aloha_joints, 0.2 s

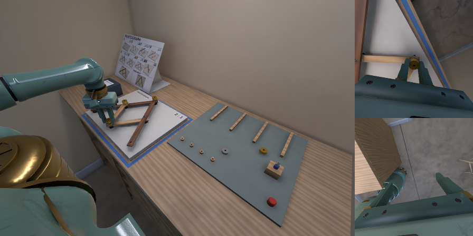R joints 170 83 -133 107 164 -147 83, 381 -469 1098, 0 0 -100, 0 -100 0, 110. L joints 99 108 -93 104 122 -104 -105, 304 595 911, 0 0 -100, -72 70 0, 24. Torso joints 262. Base. Camera 160 59 1308, 56 53 -63, 69 -73 0
[1.729, 1.883, -1.617, 1.821, 2.125, -1.807, -1.839, 0.21, 2.962, 1.446, -2.318, 1.859, 2.869, -2.573, 1.453, 1.00, 0.262, 0.000, 0.000, 0.000]

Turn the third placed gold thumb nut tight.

[1.775, 1.885, -1.645, 1.823, 2.125, -1.830, -2.297, 0.17, 2.964, 1.447, -2.320, 1.859, 2.869, -2.574, 1.453, 1.00, 0.262, 0.000, 0.000, 0.000]
